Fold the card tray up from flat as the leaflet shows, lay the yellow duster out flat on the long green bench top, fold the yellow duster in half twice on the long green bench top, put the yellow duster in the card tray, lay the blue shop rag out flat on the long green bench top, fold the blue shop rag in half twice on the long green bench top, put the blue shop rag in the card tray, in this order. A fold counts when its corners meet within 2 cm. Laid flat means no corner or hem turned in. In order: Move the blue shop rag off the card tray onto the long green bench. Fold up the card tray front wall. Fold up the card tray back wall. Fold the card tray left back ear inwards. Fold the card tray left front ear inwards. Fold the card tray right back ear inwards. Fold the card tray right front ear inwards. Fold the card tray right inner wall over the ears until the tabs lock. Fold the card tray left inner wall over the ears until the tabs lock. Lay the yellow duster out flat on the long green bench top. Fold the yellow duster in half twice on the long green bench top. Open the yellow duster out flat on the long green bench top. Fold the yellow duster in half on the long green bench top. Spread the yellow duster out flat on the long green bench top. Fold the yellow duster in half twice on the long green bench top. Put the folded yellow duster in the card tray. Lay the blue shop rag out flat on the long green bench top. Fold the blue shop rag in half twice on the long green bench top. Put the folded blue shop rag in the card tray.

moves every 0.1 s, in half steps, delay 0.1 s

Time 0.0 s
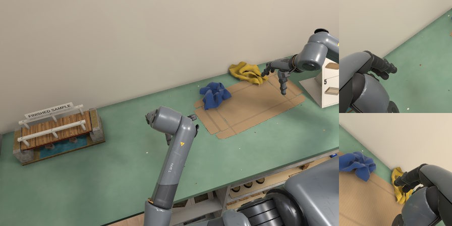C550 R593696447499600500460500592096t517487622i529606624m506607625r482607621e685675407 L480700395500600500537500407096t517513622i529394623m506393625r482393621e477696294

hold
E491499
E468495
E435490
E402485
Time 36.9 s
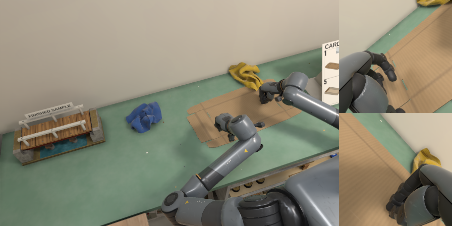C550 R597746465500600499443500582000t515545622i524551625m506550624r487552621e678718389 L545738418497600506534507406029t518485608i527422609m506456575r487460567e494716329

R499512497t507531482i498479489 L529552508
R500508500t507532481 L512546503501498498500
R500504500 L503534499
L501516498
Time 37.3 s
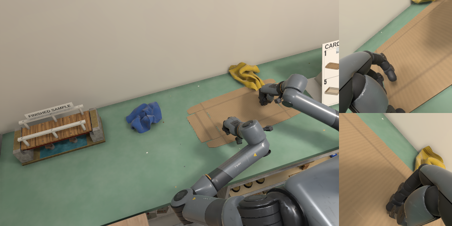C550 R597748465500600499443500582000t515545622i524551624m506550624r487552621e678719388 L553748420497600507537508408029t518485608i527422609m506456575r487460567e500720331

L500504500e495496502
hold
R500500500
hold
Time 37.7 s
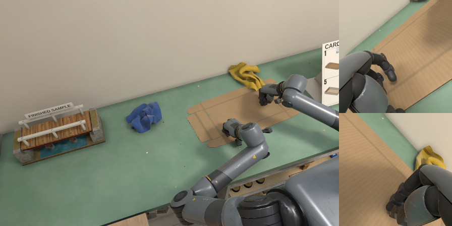C550 R597749465500600499443500582000t515546622i524551624m506550624r487552621e678719388 L553750420497600508537508408029t518485608i527422609m506456575r487460567e499720331

R500504500
R500508500
R501510498
R501510498
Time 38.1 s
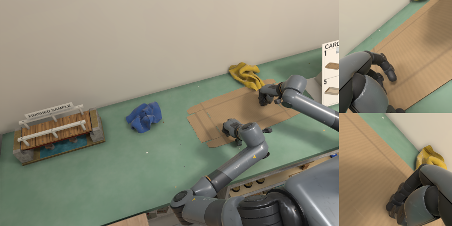C550 R597750465500600499443500582000t515546622i524551624m506550624r487552621e678720388 L553750420497600508537508408029t518485608i527422609m506456575r487460567e499720331

R501512498
R500512500500500500500
hold
R501514498
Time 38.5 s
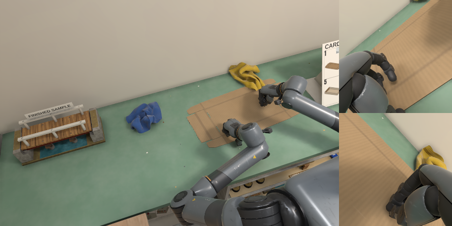C550 R597750465499600500443499582000t515545622i524550624m506550624r487552621e678720387 L553750420497600508537508408029t518485608i527422609m506456575r487460567e499720331

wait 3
L499502502
L499504502
L499506502
R501512498 L500506500
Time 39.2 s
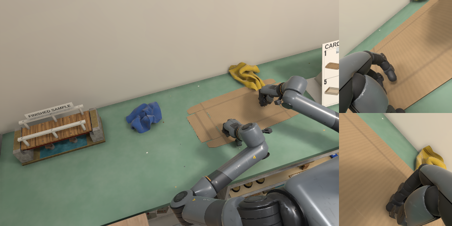C550 R597750465499600501443499582000t515545622i524550624m506550624r487552621e678720387 L553751420497600508537508408029t518485608i527422609m506456575r487460567e499720331

L500506500
hold
L499504502
L501504503
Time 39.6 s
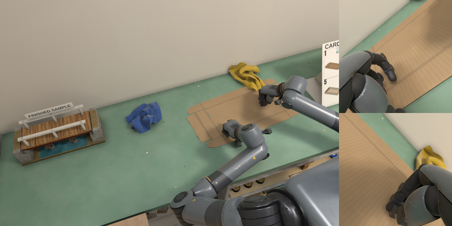C550 R597750465499600501443499582000t515546622i524550624m506550624r487552621e678720387 L553752420497600508537508408029t518485608i527422609m506456575r487460567e500720331

L501506503
L500506500
L500506500
hold
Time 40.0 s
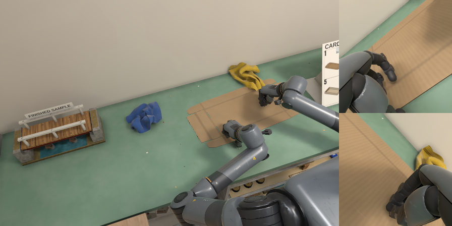C550 R597750465499600501443499582000t515546622i524550624m506550624r487552621e678720387 L553753420497600508537508408029t518485608i527422609m506456575r487460567e500720330

L499504502
L499506502
L499506502
L499506502
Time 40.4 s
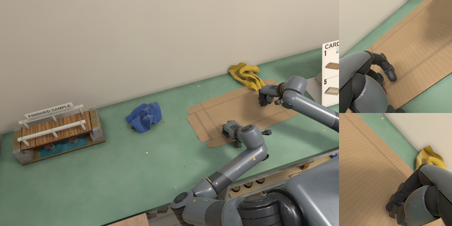C550 R597750465499600501443499582000t515546622i524550624m506550624r487552621e678720387 L553753420497600508537508408029t518485608i527422609m506456575r487460567e500721330

L499500502
hold
Lt499501500
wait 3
L499502502
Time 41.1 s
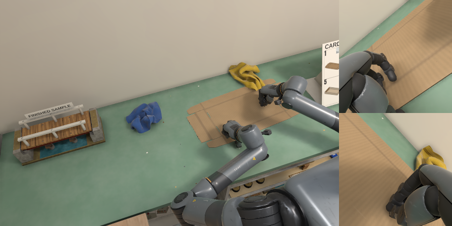C550 R597750465499600501443499582000t515546622i524550624m506550624r487552621e678720387 L553753420497600508537508408030t517486608i527422609m506456575r487460567e500721330

L498502504
L497504507
L497504507t501500500
L497502507
L497502507
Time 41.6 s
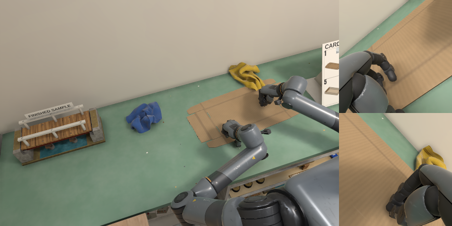C550 R597750465499600501443499582000t515546622i524550624m506550624r487552621e678720387 L553753421497600508537508408030t517486608i527422609m506456575r487460567e500720331

L497502507
L497502507
L497502507t500499500
L496502509
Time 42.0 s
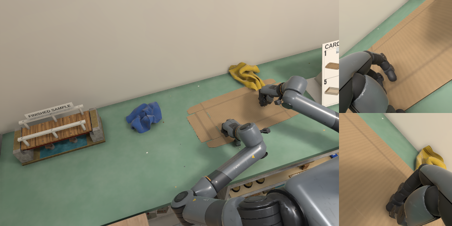C550 R597750465499600501443499582000t515546622i524550624m506550624r487552621e678720387 L552753422497600508537508408030t518486608i527422609m506456575r487460567e500720331

R500514500 L496502509
L496502509
L496502509
L495502511
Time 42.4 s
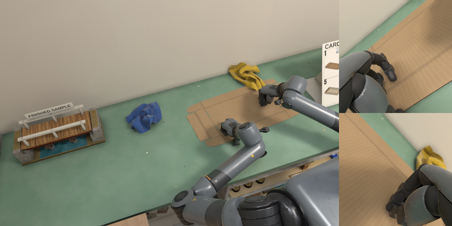C550 R597750465499600501443499582000t515546622i524550624m506550624r487552621e678720387 L551753423497600508537508408030t517485608i527422609m506456575r487460567e500720331

hold
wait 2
L498500504
L498498506
L498496506t500499499
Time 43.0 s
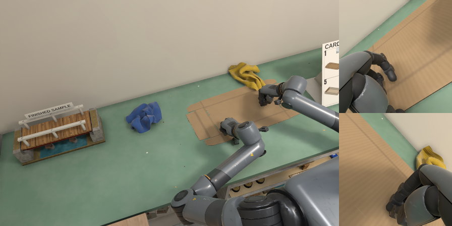C550 R597750465499600501443499582000t515546621i524550624m506550624r487552621e678720387 L551753423497600508537508408030t517485608i527422609m506456575r487460567e500720332

hold
L500496504
R502514496 L500494504
L498494504
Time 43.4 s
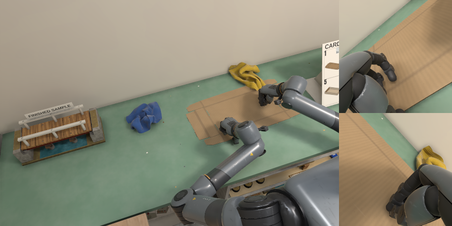C550 R597750465499600501443499582000t515546621i524551624m506550624r487552621e678720387 L551753424497600508537508408030t517485608i527422609m506456575r487460567e500720332

L498496504
L498496504t500501500
L499496502
hold
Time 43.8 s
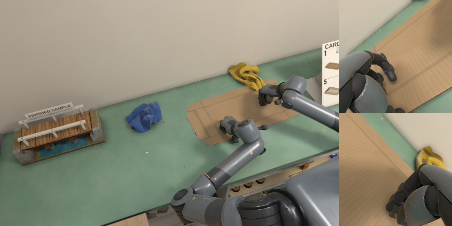C550 R597750465499600501443499582000t515546621i524551624m506550624r487552621e678720387 L550752425497600508537508408029t517484608i527422609m506456575r487460567e500719333

hold
hold
R496504498497492497500t506525486i499484492m500494496r500504501 L502500501501500498500
R488496502497484497500t502497501i501509502m500516503r498519503 L502500501500502496500
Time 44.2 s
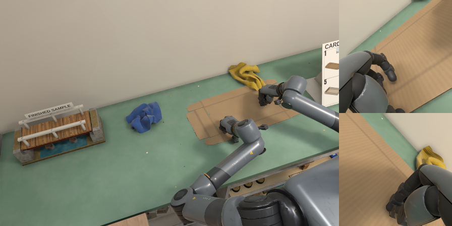C550 R597750465499600501442499582000t515546621i524550624m506551624r487552621e678720387 L550751424497600508537508408029t517485608i527422609m506456575r487460567e500719333

R481486505499476497500t499462504i503533503m500538502r497539502 L504500502500502494500
R475478507498470499500t497449502i504545500m500542501r496540499 L504498502500502494500
R474484505498468499500t501454501 L504498500501502492500
R475492503500468500500i502521497m500517498r499513497 L505498498501502492500
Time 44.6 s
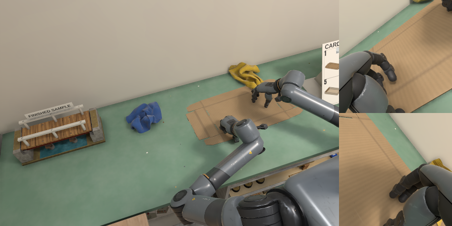C550 R592747466500600499428501569061t514509626i527586627m506588626r484591623e676717392 L551751425502600508536507407029t517485608i527422609m506456575r487460567e500720332

R476496501500468500500r499505499 L505498498501502492500
R476498501499466502500 L504496500501502492500
R476500501499466502500 L504498500501502492500
R474500500502468501500 L506498500501502492500
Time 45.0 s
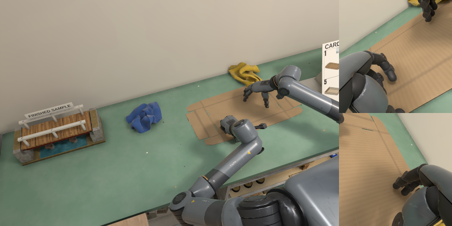C550 R587746466501600499413501549088t517494624i528599625m506599625r483599621e674714396 L553750425508599509535506407029t517485608i527422609m506456575r487460567e499720330

R474498500502468501500 L504498500501502492500
R474500500499468502500 L505498498501502492500
R474500500499468502500 L507500499501502492500
R474500500500468500500 L509500499501502492500
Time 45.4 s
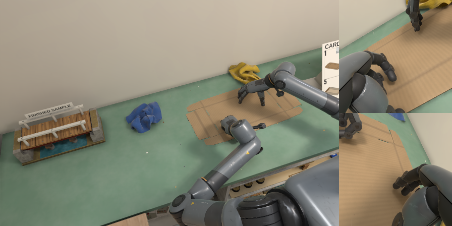C550 R581746467500600499404500526088t517494624i528599625m506599625r483599621e669711401 L554750424514599510534504406029t517485608i527422609m506456575r487460567e499721328

R476498501500468500500 L510500502501502492500
R475498503500468500500 L510500502501502492500
R474498500500468500500 L514502502500502494500
R474500500499468502500 L518504503502502494500
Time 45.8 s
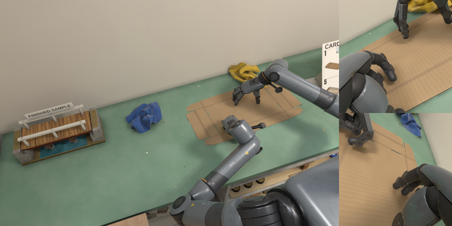C550 R575746467500600499400501502088t517494624i528599625m506599625r483599621e662708405 L556750425520597510533503406029t517485608i527422609m506456575r487460567e499721327

R476504501499470502500 L518506503502500494500
R480508500500474500500 L516506504502500496500
R485516500500482500500 L514506504
R491522501502488501500 L510504502
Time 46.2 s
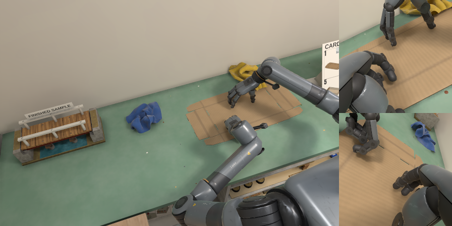C550 R570747467500600499402500481088t517494624i528599625m506599625r483599621e654705409 L560751426523597511533503405029t517485608i527422609m506456575r487460567e501723328

R496518500502494501500
R500506500500498500500
hold
hold
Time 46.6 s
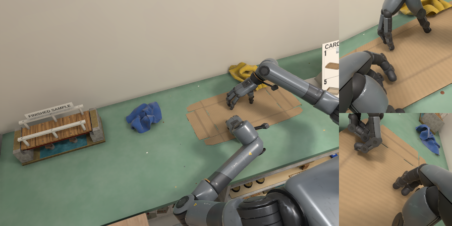C550 R570750467499600500403499477088t517494624i528599625m506599625r483599621e652705409 L561752426523597511533503405029t517485608i527422609m506456575r487460567e502723328

R500506500
R500510500m500501500
R500516500
R500518500
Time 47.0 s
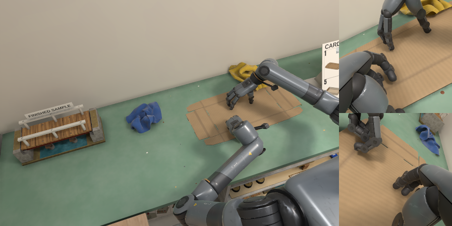C550 R569750467499600500403499477088t517494624i528599625m506599624r483599621e652705409 L561752426523597511533503405029t517485608i527422609m506456575r487460567e502723328

R502520501
R502522501t500501499m500502501
R502524501
R502526501t501502499
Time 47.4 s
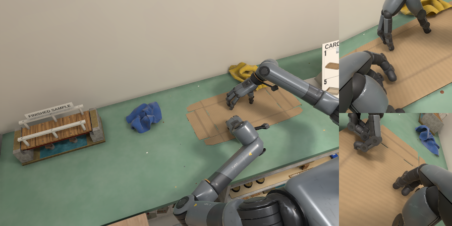C550 R569750467498600500403498477089t516493623i528599625m506598624r483599621e652705409 L561751425523597511533503405029t517485608i527422609m506456575r487460567e502723328

Rt501503500
Rt501504501m500503502
R500528500
Rt501504501
Rt501505502
R502528501
